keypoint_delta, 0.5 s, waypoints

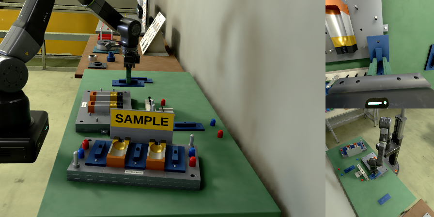R -121 457 1463, -1 100 8, -12 -8 99, 16. Base. Camera 1412, 2 37 93, 100 -6 0

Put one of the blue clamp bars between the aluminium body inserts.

R443493365496498529500498498 B500500500
